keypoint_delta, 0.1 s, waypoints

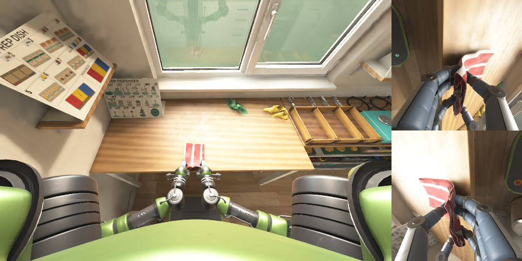R 33 797 228, -15 83 54, -5 54 -84, 1, tips 0 -17 145, 12 2 147, -12 0 147. L -57 797 227, 15 83 54, -5 -54 84, 1, tips 0 17 146, 12 -1 147, -12 -1 147. Base. Head 0 58. Camera 1640, 0 85 53, 100 0 0

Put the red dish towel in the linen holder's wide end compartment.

R500448527500514481501507487t500531483i500475485m500477485 L500449528501513479501506485t500469483i500524485m500523486 B500500500 E501500
